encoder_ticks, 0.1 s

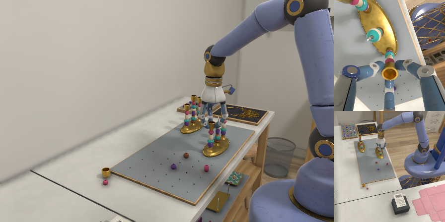R joints 19 15 -3 108 1 57 -146, 444 -156 956, 0 0 -100, -54 84 0, 22, tips 0 -19 146, 18 10 146, -16 9 146. Torso joints 480. Base. Camera 92 715 1330, 50 -80 -33, -85 -53 0
2268,2224,2011,3276,2059,2694,389,22,0,-19,146,18,10,146,-16,9,146,480,0,0,2048

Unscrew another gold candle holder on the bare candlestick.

2277,2222,2023,3278,2055,2693,319,8,0,-11,142,6,4,141,-2,4,140,480,0,0,2048
